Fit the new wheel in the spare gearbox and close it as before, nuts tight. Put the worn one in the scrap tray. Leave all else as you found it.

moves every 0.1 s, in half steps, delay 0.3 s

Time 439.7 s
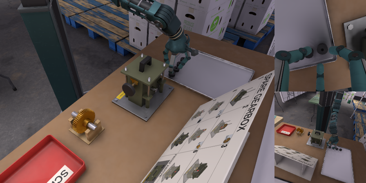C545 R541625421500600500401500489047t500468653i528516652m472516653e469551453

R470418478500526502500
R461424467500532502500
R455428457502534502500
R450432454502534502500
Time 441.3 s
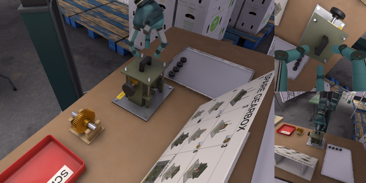C545 R507588389500600500418500557058t500462653i532519652m468519653e457552450

R500502500
R500512500500502500500
R498524502
R498528502500500500500
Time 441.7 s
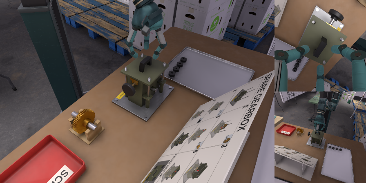C545 R507589389500600500418500557058t500462653i532519652m468519653e457552450

R500528500
R500528500
R500528500
R500516500
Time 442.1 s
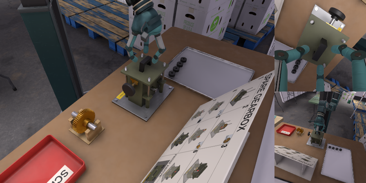C545 R507594389500600500418500557058t500462653i532519652m468519653e456553452

R500504500
R500500500
hold
Rt500503500i498499500m503498500
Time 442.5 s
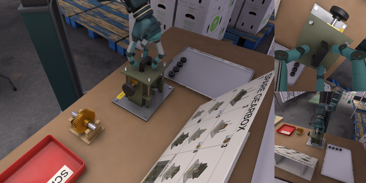C545 R507598389500600500418500557058t500462653i532519652m468519653e456553452

Rt500505500i496498500m505497500
Rt500505500
Rt500505500i496498500m505497500
Rt500505500i496498500m505497500
Rt500505500i496498500m505497500
Rt500505500i496498500m505497500
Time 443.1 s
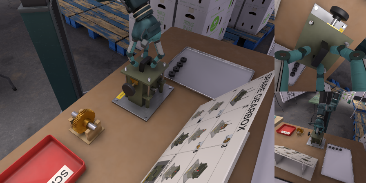C545 R507598389500600500418500557048t500468653i529517652m473516653e456553452

Rt500505500i496498500m505497500
Rt500505500i496498500m505497500
Rt500505500i496498500m506497499
Rt500505500i496498500m501499499
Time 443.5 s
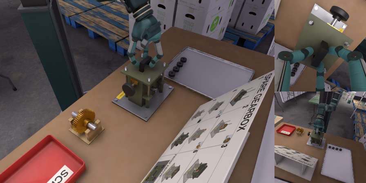C545 R507598389500600500418500557036t500474653i524514652m479512653e456553452

Rt500505500i496498500
Rt500505500i496498500
Rt500501500i496497500
Ri495497500
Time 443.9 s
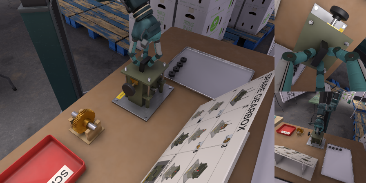C545 R507598389500600500418500557026t500481653i520511653m481511652e456553452

Ri495497499
Rt500500499i494497499
Ri494496499
hold
Ri494496499
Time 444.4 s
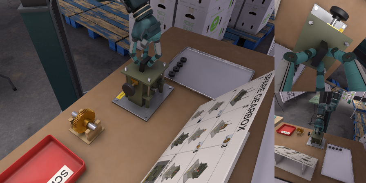C545 R507598389500600500418500557025t500480653i517510653m481511652e456553452

Ri493496499
R502496500i493496499
R502490500i492495498
R502486500i491495498
R502484500t500506498i488493494m506496498
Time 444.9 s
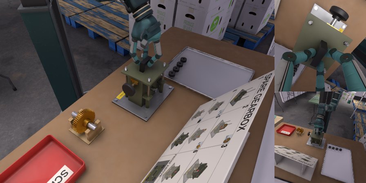C545 R507598389500600500418500557023t500479653i514508655m481511652e456553452

R502484498t500519491i474485482m521488488
R504484498t500529483i464479468m532482477
R504482498t500533479i463478464m529483476
R502478498m523487481
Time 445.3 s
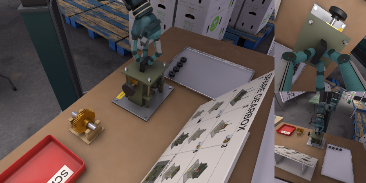C545 R507596389500600500418500558019t500478653i511506655m483510651e456553452

R502474498i468481468
R502472498t500534479
R500478498
R500488500
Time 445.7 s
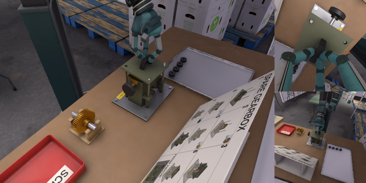C545 R507592389500600500418500557007t500477653i505503651m494504646e457553451

hold
R500496500
hold
R498498500500500498500
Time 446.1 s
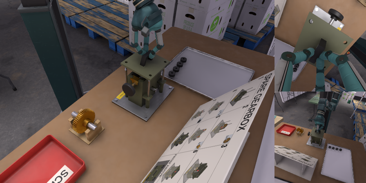C545 R507589389500600500418500557007t500477653i504503651m494504646e457553451

R494500500500500494500
R492500503501500492500
R492500505501500490500
R494500502499502490500
